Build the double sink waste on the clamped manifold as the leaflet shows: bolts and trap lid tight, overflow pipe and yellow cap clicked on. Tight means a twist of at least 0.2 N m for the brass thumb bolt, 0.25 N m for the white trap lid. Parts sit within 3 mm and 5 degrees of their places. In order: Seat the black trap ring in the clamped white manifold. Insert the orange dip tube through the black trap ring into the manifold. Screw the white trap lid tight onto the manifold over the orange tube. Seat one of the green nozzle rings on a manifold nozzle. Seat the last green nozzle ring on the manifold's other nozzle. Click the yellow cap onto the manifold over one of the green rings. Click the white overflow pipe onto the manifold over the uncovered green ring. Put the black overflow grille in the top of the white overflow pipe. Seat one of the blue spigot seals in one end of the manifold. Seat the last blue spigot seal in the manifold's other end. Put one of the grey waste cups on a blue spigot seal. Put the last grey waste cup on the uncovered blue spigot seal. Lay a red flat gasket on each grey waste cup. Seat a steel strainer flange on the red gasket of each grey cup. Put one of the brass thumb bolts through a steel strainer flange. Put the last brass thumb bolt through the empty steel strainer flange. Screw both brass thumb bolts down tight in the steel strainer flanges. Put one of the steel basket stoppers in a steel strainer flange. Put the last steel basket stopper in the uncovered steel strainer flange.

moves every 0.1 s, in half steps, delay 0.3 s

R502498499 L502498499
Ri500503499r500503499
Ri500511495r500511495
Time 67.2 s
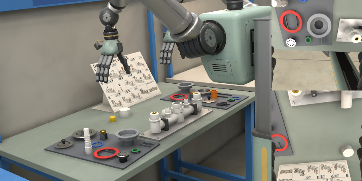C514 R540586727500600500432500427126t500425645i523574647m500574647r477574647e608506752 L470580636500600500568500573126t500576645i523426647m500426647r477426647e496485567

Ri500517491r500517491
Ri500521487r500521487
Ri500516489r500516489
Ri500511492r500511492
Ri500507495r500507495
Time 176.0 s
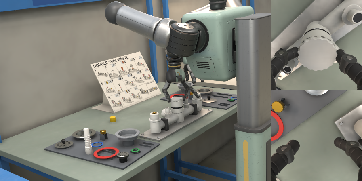C514 R562621757500600500530500405053t500464645i523601631m500535646r477603629e626526782 L537627690500600500401500514052t500536645i523405635m500467646r477405635e477520666

L501498498500612500500t500488498i500507504m500519496r500507504e504484499
L501498498500614500500m500518496
L501498498502612501500i500506503r500506503
L501500498502612499500e509486498
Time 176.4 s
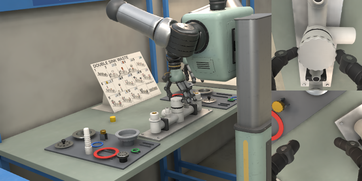C514 R562621757500600500530500405053t500464645i523601631m500535646r477603629e626526782 L537627690500600500445500584052t500536645i523413641m500466646r477413641e479516666

L501500498500612500500t500489498i500504502r500505502
L501498498500614500500i500504502m500518496r500504502
L501500498500612500500
L501500498500612500500e511482499
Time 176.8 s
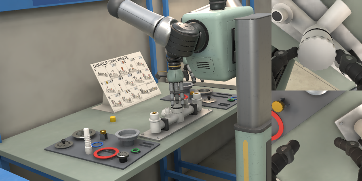C514 R562621757500600500530500405053t500464645i523601631m500535646r477603629e626526783 L536627690500600500527500596052t500536645i523419644m500466646r477419644e481513666

L502500501500614500500
L502498501500614500500
L501498498501612498500
L502498499501614498500e511484499
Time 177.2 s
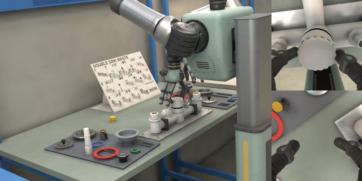C514 R562621757500600500530500405053t500464645i523601631m500535646r477603629e626526782 L536627690500600500590500543052t500536645i523422645m500466646r477422645e484509666

L502498499502614501500
L502498499502612501500
L503498497500602500500
L503498497500588500500e511488499
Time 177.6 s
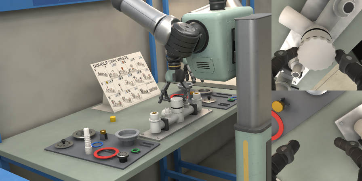C514 R562621757500600500530500405053t500464645i523601631m500535646r477603629e626526782 L536627690500600500591500460052t500536645i523422645m500466646r477422645e486506666

L503498497501554498500
hold
hold
hold
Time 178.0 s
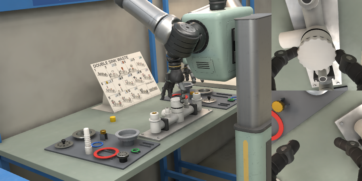C514 R562621757500600500530500405053t500464645i523601631m500535646r477603629e626526782 L536627690500600500550500413052t500536645i523422645m500466646r477422645e488504666

Lt500495499m500509498
L501496496t500499500m500501500
Lt500501500m500499500
L502496499500492500500
L502496499500458500500t500501500m500499500
L501496498500420500500t500502500
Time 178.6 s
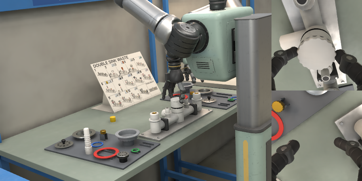C514 R562621757500600500530500405053t500464645i523601631m500535646r477603629e626526782 L537627690500600500550500414055t500537645i523422645m500464646r477422645e488504666

L497496497500396500500t500506500i500498499m500496500r500498499e490510499
L499498496500390500500i500487493m500495500r500487493
L501500496500388500500i500483490m500496500r500482489
L501500496500388500500i500483489r500482488
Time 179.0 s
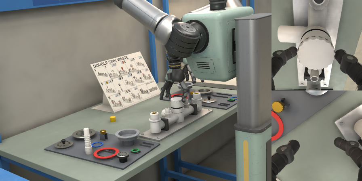C514 R562621757500600500530500405053t500464645i523601631m500535646r477603629e626526782 L537626691500600500586500449058t500539645i523422645m500462646r477422645e486505666

L501498498500390500500i500489492r500488491e490512499
L501498496500390500500i500492493r500492494
L501498496500388500500i500495495r500495496
L501500496500390500500i500496497e492514500
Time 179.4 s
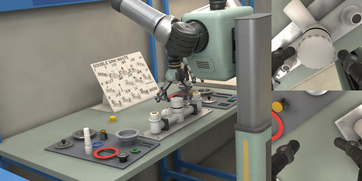C514 R562621757500600500530500405053t500464645i523601631m500535646r477603629e626526783 L537626690500600500595500530066t500543645i523403634m500459646r477403633e483509666

L501500498500388500500
L499498498500390500500r500498498
L501498496500390500500
L501500496500390500500e496510501
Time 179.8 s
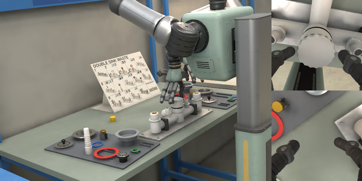C514 R562621757500600500530500405053t500464645i523601631m500535646r477603629e626526782 L537627690500600500540500592066t500543645i523397629m500459646r477399631e481512666

L501498496500390500500
L501498496500388500500
L501498496500388500500
L499498496500390500500e494512500
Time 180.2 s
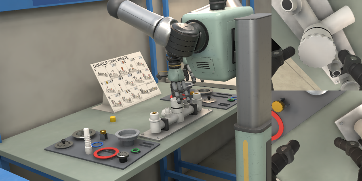C514 R562621757500600500530500405053t500464645i523601631m500535646r477603629e626526782 L537626690500600500459500591066t500543645i523397629m500459646r477399631e480515666

L499498498500388500500
L501498498500388500500
L501498498500388500500
L501498498500392500500e494510498
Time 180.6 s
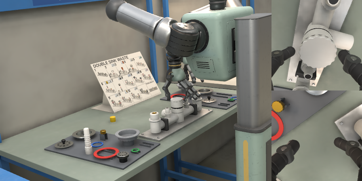C514 R562621757500600500530500405053t500464645i523601631m500535646r477603629e626526783 L537626690500600500405500530066t500543645i523397629m500459646r477399631e478518666

L499500496500398500500
L499500496500412500500
L501498496500448500500
L501498498
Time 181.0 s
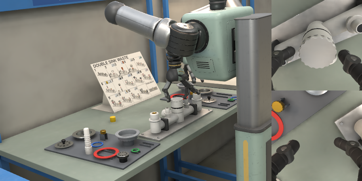C514 R562621757500600500530500405053t500464645i523601631m500535646r477603629e626526782 L537626690500600500413500451066t500543645i523397629m500459646r477399631e477521666

L501500498500498500500
hold
Lt500498500m500502500r500498498
L499504496t500495500m500505500
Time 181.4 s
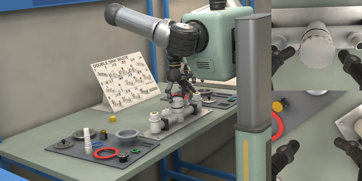C514 R562621757500600500530500405053t500464645i523601631m500535646r477603629e626526782 L537626690500600500427500432066t500543645i523397629m500459646r477399631e476522666

L499508498
L501506498t500495500m500505500r500498498
Lt500495500m500505500
Lt500499500m500501500
L499500498500506500500t500494499i500501501m500509498r500499499
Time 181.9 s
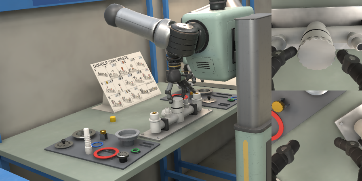C514 R562621757500600500530500405053t500464645i523601631m500535646r477603629e626526782 L537627690500600500426500432059t500539645i523397629m500463646r477399631e476523666

L499500498500544500500t500488498i500504504m500518496r500502501e502490499
L498500499502584501500t500483497i500507506m500525494r500505504
L500498500502606501500i500507506r500506505
L501498498500616500500t500483497i500506505m500526494r500505503e504486499
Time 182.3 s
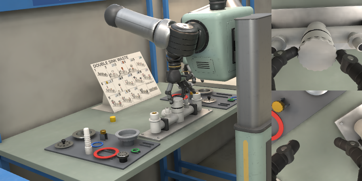C514 R562621757500600500530500405053t500464645i523601631m500535646r477603629e626526782 L537628690500600500422500437055t500537645i523398630m500465646r477400632e476522666

L500500500500616500500t500484497i500507505m500524494r500503502
L500500500500618500500t500485497i500506504m500523495r500502502e506484500
L502500501500614500500t500486497m500522495r500506503
L502500499500616500500i500504503m500521495r500504502
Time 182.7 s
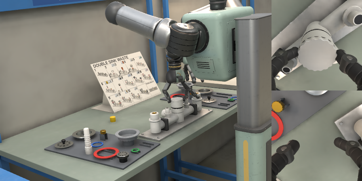C514 R562621757500600500530500405053t500464645i523601631m500535646r477603629e626526782 L537628690500600500401500513052t500536645i523405636m500466646r477409639e478519666

L502500499501616498500t500487498i500505503m500520496r500501500e507484498
L500500500501618498500i500504502
L501500498500616500500t500488498i500501500
L502500499502616501500i500502501m500520496e510486501
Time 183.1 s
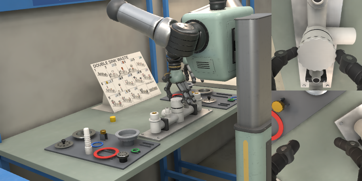C514 R562621757500600500530500405053t500464645i523601631m500535646r477603629e626526782 L536628690500600500446500584053t500536645i523411640m500466646r477417643e480516666

L502500499500618500500i500504502
L501500498500616500500t500489498m500519496
L501500498501616498500e509484498
L501500498501616498500i500503501
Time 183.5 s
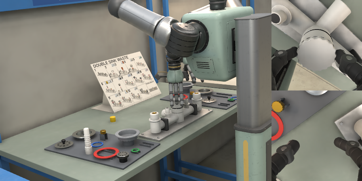C514 R562621757500600500530500405053t500464645i523601631m500535646r477603629e626526782 L536628690500600500531500595053t500536645i523415642m500465647r477417643e482512666

L501500498502606501500
L501500498502592501500
L501500498500556500500i500502501
hold
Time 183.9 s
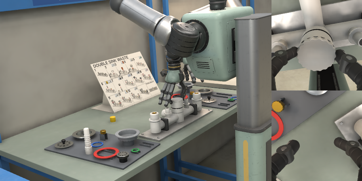C514 R562621757500600500530500405053t500464645i523601631m500535646r477603629e626526782 L536628691500600500592500538053t500536645i523420644m500465647r477417643e484509667

hold
hold
L501500496500520500500m500520496
L501498496500540500500e506490500
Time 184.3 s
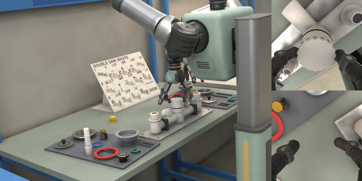C514 R562621757500600500530500405053t500464645i523601631m500535646r477603629e626526782 L536628691500600500600500505053t500536645i523422645m500465647r477417643e485508667

L501498496500548500500
L500500494500546500500
L499500496502528501500
Lm500518496
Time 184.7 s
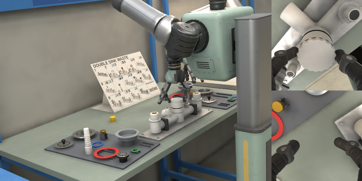C514 R562621757500600500530500405053t500464645i523601631m500535646r477603629e626526782 L537628691500600500599500487052t500536645i523422645m500466647r477417643e486507667

L501500498500504500500t500490498m500517496
Lm500516496
hold
Lt500493499m500512498r500496497
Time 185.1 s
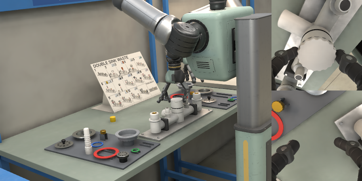C514 R562621757500600500530500405053t500464645i523601631m500535646r477603629e626526782 L536628691500600500596500472052t500536645i523422645m500466647r477417643e486507667

L501498496t500497500m500504500r500498499
Lt500501500m500499500r500499500
L499496496
Lt500501500
L501496498t500501500m500499500
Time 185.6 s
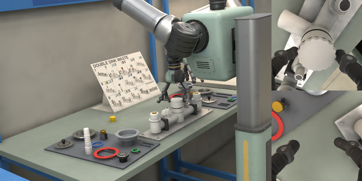C514 R562621757500600500530500405053t500464645i523601631m500535646r477603629e626526782 L536628691500600500596500471054t500537645i523422645m500464647r477416643e486507666

L501494498t500503500i500495498m500497500r500497498
L501484498t500506500i500489494m500494500r500492495
L501472496t500505500i500486492m500495500r500487491
L501466498i500484489m500497500r500487491
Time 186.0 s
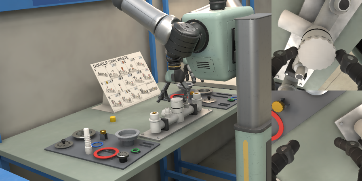C514 R562621757500600500530500405053t500464645i523601631m500535646r477603629e626526782 L536627691500600500596500470057t500538645i523421645m500463647r477416643e486506666

L501464498i500487491r500491493
L501478498i500490492
Li500494495r500495496
hold
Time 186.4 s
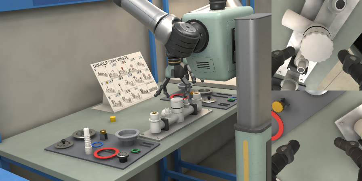C514 R562621757500600500530500405053t500464645i523601631m500535646r477603629e626526782 L536620691500600500596500470066t500543645i523404634m500459647r477402634e486501662

hold
L501498496i500499499r500498498
R501490496e501490498 L501492496e502490499
R501480496e501478498 L501480498r500498498e502478501
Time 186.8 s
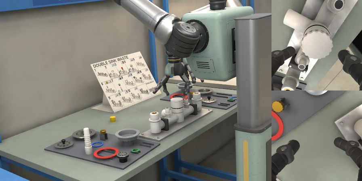C514 R562621757500600500530500405053t500464645i523601631m500535646r477603629e626526782 L536620691500600500596500470066t500543645i523398630m500459647r477399631e486501662

R501468496e498468499 L501468496r500497497e499470502
R499456496e500460500 L501458496e498462499
R499448498e502456499 L501450496e499456496
R499448498e502458499 L501450498e499456496
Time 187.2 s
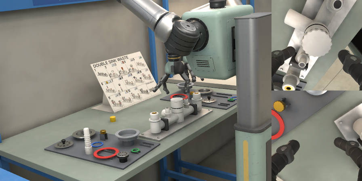C514 R562616757500600500530500405053t500464645i523601631m500535646r477603629e626521782 L537614691500600500596500470066t500543645i523398629m500459647r477400631e486496661

R501456496e500462500 L499456498e499460498
R501458496e500460500 L499458498e498460499
R501458498e498458499 L501458498e498460499
R499462498e498462499 L501462496e499464502
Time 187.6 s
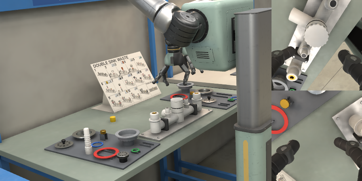C514 R562607757500600500530500405053t500464645i523601631m500535646r477603629e626512782 L537605691500600500596500470066t500543645i523398629m500459647r477399631e486487661

R499464496e498464501 L499464496e499466502
R501462496e499464502 L499462496e498464501
R501460496e500460500 L501460498e499462502
R501456496e500460500 L501458498e500462500
